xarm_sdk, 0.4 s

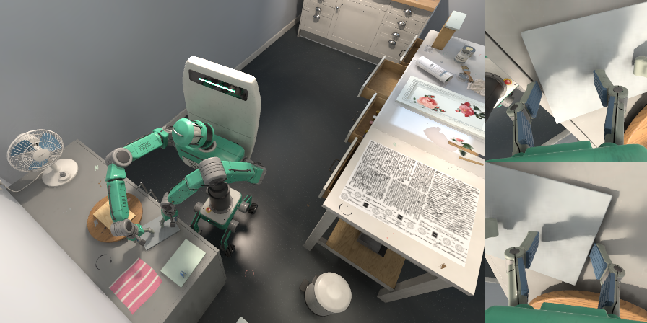R 564 -102 922, -21 11 -97, 86 -45 -24, 70. L 439 -37 921, 22 -11 -97, 86 -44 24, 70. Base. Camera 720 577 2320, -50 -26 -83, -47 88 0
right.set_servo_cartesian([563.7, -102.0, 921.5, -166.3, 0.0, 62.6])
right.set_gripper_position(510)
left.set_servo_cartesian([438.9, -37.0, 921.4, 165.9, 0.1, 62.7])
left.set_gripper_position(516)
base.move(0.0, 0.0, 0.0)

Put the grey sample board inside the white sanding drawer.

right.set_servo_cartesian([555.2, -97.3, 921.1, -166.3, 0.0, 62.5])
left.set_servo_cartesian([447.0, -42.4, 920.9, 165.9, 0.2, 62.7])
